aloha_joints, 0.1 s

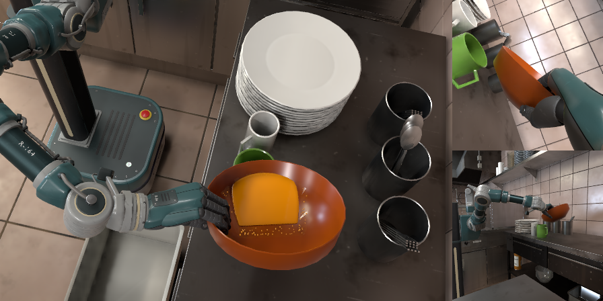R joints 15 127 -36 84 26 43 59, 496 -550 661, 70 -12 -71, 61 62 49, 0, tips 16 45 123, 20 57 124, 5 58 124, -12 57 121, -27 63 108. Torso joints 555. Camera 505 -822 1485, -2 45 -89, 98 20 8
[0.261, 2.220, -0.630, 1.464, 0.461, 0.744, 1.038, 0.00, 0.016, 0.045, 0.123, 0.020, 0.057, 0.124, 0.005, 0.058, 0.124, -0.012, 0.057, 0.121, -0.027, 0.063, 0.108, 0.555]

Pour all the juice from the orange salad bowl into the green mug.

[0.301, 2.197, -0.643, 1.498, 0.454, 0.729, 0.987, 0.00, 0.015, 0.081, 0.100, 0.020, 0.043, 0.118, 0.005, 0.051, 0.122, -0.012, 0.054, 0.120, -0.027, 0.061, 0.108, 0.555]
